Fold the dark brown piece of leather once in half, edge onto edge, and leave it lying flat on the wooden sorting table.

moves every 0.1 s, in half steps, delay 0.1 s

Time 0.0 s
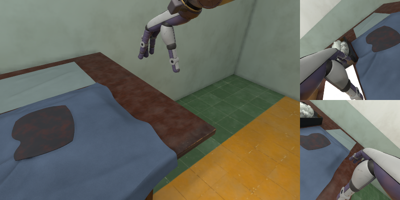C535 R507556382500600500431500572106t516488636i528615637m505616638r482616634 L404579297500600500569500427106t517512636i528385637m506384638r482384634

hold
R488500499
R468502497499502502500
R441506494497506503500
R421508492496506505500
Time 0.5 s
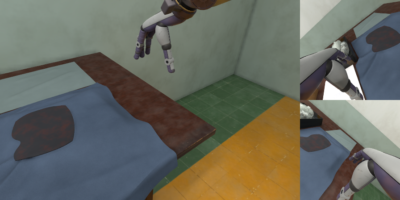C535 R502557382499600500432499573106t516488636i528615637m506616638r482616634 L404579297500600500569501427106t517512636i528385637m506384638r482384634

R408514489496506505500
R403518489496508505500
R403524489498508506500
R403530489498506508500
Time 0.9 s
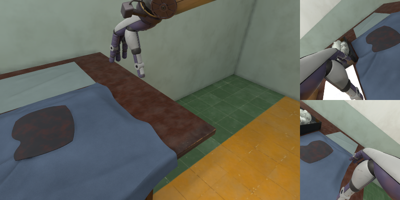C535 R482560380495600497436500577106t516488636i528615637m506616638r482616634 L404579297500600500569501427106t517512636i528385637m506384638r482384634

R407534490498506508500
R405540490498506506500
R407544490498506506500
R411548492498506506500
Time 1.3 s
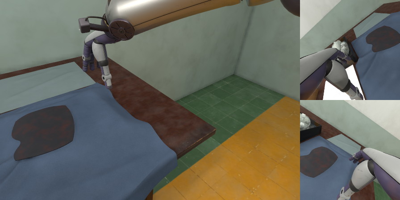C535 R462568377491600495439498580106t516488636i528615637m505616638r482616634 L404579297500600500569501427106t517512636i528385637m506384638r482384634

R413552490498506506500
R415556491498506506500
R417558493498506506500
R419560492498504506500
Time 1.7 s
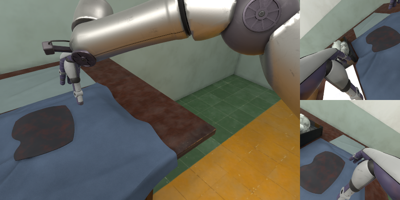C535 R443580375488599494443498582106t516488636i528615637m505616638r482616634 L404579297500600500569501427106t517512636i528385637m506384638r482384634

R426564492499504504500
R435564494
R447562496499502502500
R461554497499502502500
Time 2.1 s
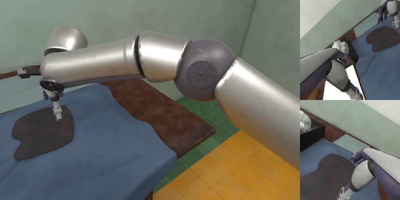C535 R427594374486599493445498584106t516488636i528615637m506616638r482616634 L404579297500600500569501427106t517512636i528385637m505384638r482384634

R471546498
R478538498501502502500
R485522500
R494510500
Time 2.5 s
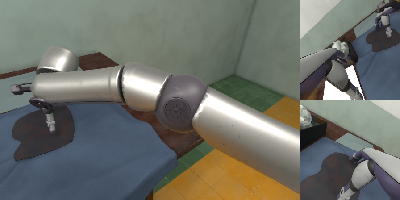C535 R422603373484598493446497584106t516488636i528615637m505616638r482616634 L404579297500600500569500427106t517512636i528385637m506384638r482384634

hold
hold
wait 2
R500502500
R500506500
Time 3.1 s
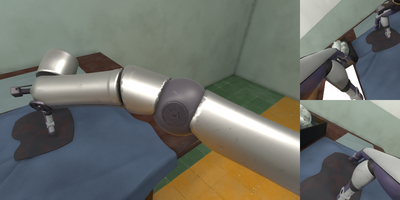C535 R421603373484598493447497584106t516488636i528615637m506616638r482616634 L404579297500600500569500427106t517512636i528385637m505384638r482384634

R500510500500498500500
R498512499
R498512499
R500512500
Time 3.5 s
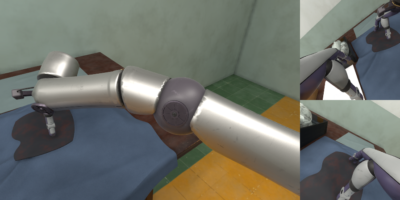C535 R421605373484598493446497584106t516488636i528615637m505616638r482616634 L404579297500600500569500427106t517512636i528385637m506384638r482384634

R502512501
R500512500
R498510499
R500512500
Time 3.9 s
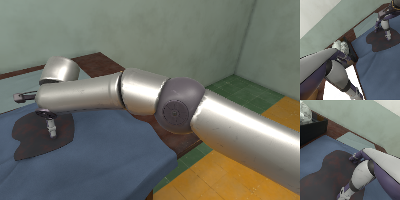C535 R421608373484598493446497584106t516488636i528615637m505616638r482616634 L404579297500600500569500427106t517512636i528385637m505384638r482384634

R500512500
R500500500
hold
hold
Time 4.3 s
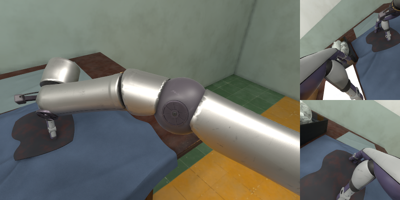C535 R421608373484598493446497584106t517487636i528615637m505616638r482616634 L404579297500600500569500427106t517512636i528385637m505384638r482384634

hold
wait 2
R500504500t500502500i500499500m500498500r500498500
R500506500498500499500t500505501i500495501m500495500r500495500
Rt500506501i499493501
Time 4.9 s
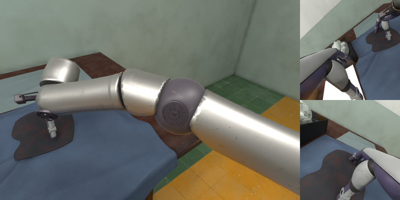C535 R421608373484598493446497584106t517488636i528614638m506615638r482615634 L404579297500600500569500427106t517512636i528385637m505384638r482384634

Rt500510501i499494500m500494500r500495500
Ri500496500m500494501r500495500
Rt499508501i500496500m500494501r500495500
Rt499508501i500495500m500494500r501494500
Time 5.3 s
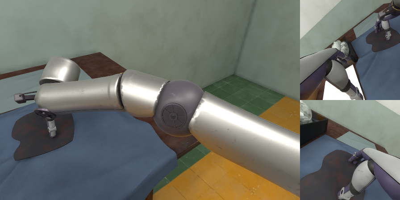C535 R421608373484598493446497584097t517495636i528606638m506612638r483609634 L404579297500600500569500427106t517512636i528385637m506384638r482384634

Rt500507501m500495500r501494500
Rt500506500i500496500m500495500r501494500
Rt500506500i500496500m500494500r501494500
Rt500506500i500496500r501494500
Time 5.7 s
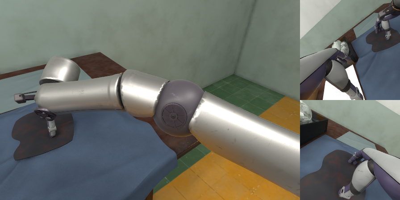C535 R421608373484598493446497584089t517499636i527601638m505609637r484602634 L404579297500600500569500427106t517512636i528385637m505384638r482384634

Rt500507501i500496500m500494501r501494500
R500504500t499507501i500496500m500494501r501494500
Ri500496500r500495500
Ri500496500m500495500r500495500
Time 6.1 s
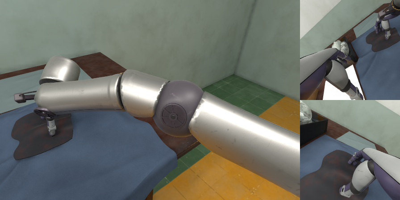C535 R421608373484598493446497584080t517503637i527595638m505605638r484595634 L404579297500600500569500427106t517512636i528385637m506384638r482384634

R501504498i500495500r500495500
Rt500503500i500495500m500495500r500495500
Ri500495500m500495500r500495500
Rt500498500i500495500m500495500r500495500
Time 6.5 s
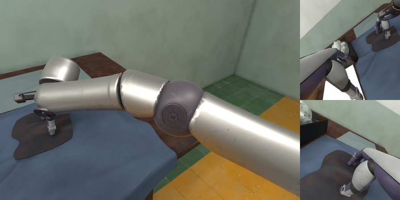C535 R421608373484598493446497584074t517505637i526590638m506602638r485589634 L404579297500600500569500427106t517512636i528385637m505384638r482384634

Ri500495500m500495500r500495500
Ri500495500m500495500r500495500
Ri499495500m500495500r500495500
Ri499495500m500495500r500495500
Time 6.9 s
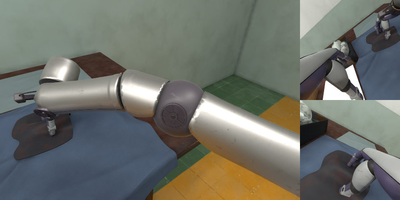C535 R421608373484598493446497584071t517503637i525583638m505598638r485583634 L404579297500600500569500427106t517512636i528385637m505384638r482384634

Rt500499500i499494500m500495500r500495500
Ri499494500m500495500r500495500
Ri499494500m500495500r500495500
Ri499494500m500495500r500495500
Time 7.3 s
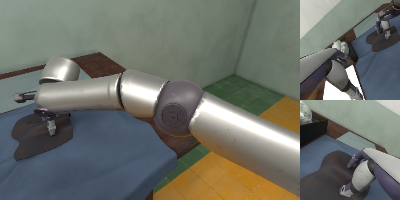C535 R421608373484598493446497584066t517503637i525576638m505594638r486577634 L404579297500600500569500427106t517512636i528385637m506384638r482384634

Rt500499500i499494500m500495500r500495500
Ri499494500m500495500r500495500
Rt500499500i499494500m500495500r500495500
R501504498i499494500m500495500r500495500
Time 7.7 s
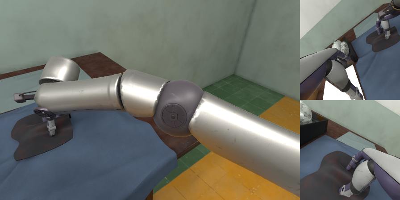C535 R421608373484598493446497584061t517502637i524569638m506591638r486571634 L404579297500600500569500427106t517512636i528385637m506384638r482384634

Rt500499500i499493500m500495500r500495500
R501504498i499493500m500494500r500495500
Rt500499500i499493500r500495500
R501502498i499493499m500494499r500495500
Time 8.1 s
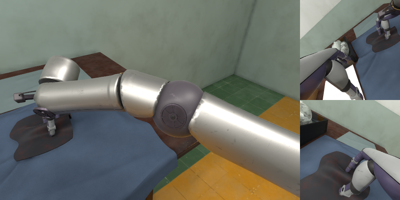C535 R421608373484598493446497584056t517501637i523561639m506587638r487565634 L404579297500600500569500427106t517512636i528385637m505384638r482384634

Rt500499499i499492498m500494499r500495500
Rt500498500m500494500r500495500
Rm500495500r500495500
Rm500495500r500495500
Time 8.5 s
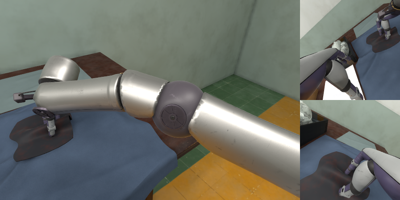C535 R421608373484598493446498584051t517500637i522552637m505581638r488558634 L404579297500600500569500427106t517512636i528385637m506384638r482384634

Rt499499500m500495500r500495500
Rt499498500m500495500
Rm500495500
Rt500498500m500494500
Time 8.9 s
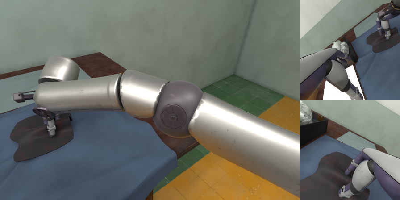C535 R421608373484598493446497584050t517498637i522552637m505577638r488553634 L404579297500600500569500427106t517512636i528385637m505384638r482384634

Rt500498500i500502501m500494500
Rm500494500
Rt500499500m500493500
Rt500499500m500493499
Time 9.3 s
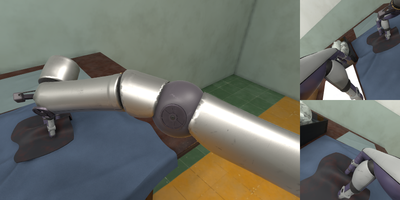C535 R421607373484598493446497584051t517495637i523554638m505572639r488553634 L404579297500600500569500427106t517512636i528385637m506384638r482384634

Rm500493499
Rt500499500m500493499
Rm500494499
Rm500494499
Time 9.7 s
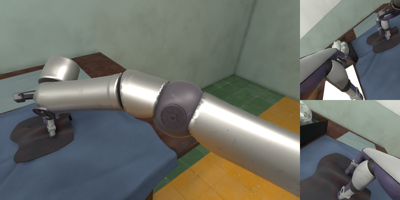C535 R421608373484598493446497584050t517494637i523554638m506565638r488552634 L404579297500600500569500427106t517512636i528385637m506384638r482384634

Rm500494500
Rm500495500
Rm500494500
Rm500494499
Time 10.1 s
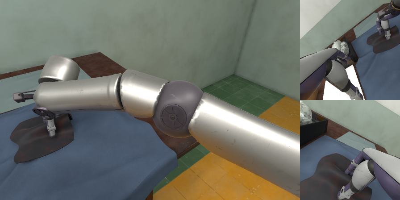C535 R421607373484598493446497584047t517493637i523554638m506560638r488552634 L404579297500600500569500427106t517512636i528385637m505384638r482384634

Rm500494499
Rt500504501i500497499m500498499
Rt500518502i499490496m500495497
Rt500531502i499484493m500492496
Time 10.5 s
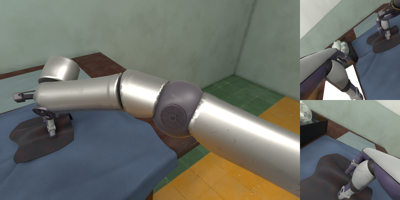C535 R421608373484598493446498584042t517495638i522552637m506556638r488552634 L404579297500600500569500427106t517512636i528385637m506384638r482384634

Rt501533500i499484492m500491495
Rt501525498
Rt501527493m500494498
Rt501528490i500496498
